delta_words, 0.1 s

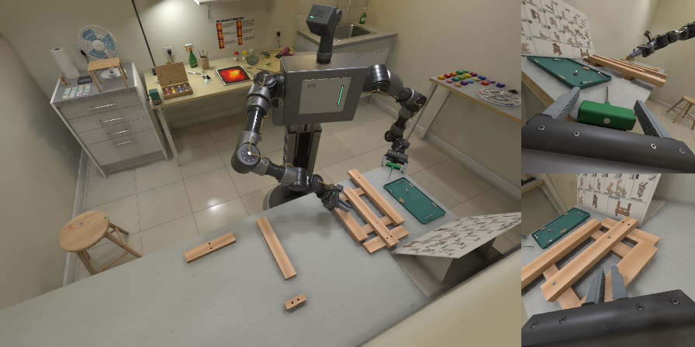R 371 885 618, 79 57 -21, -25 0 -97, 12. L 729 958 941, -53 4 -85, -85 0 53, 97. Base. Camera 975, -1 73 69, 100 2 0

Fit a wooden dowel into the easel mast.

R right 0 open 1 L right 1 up 25 near 1 tipaway 0 close 39 B500500500
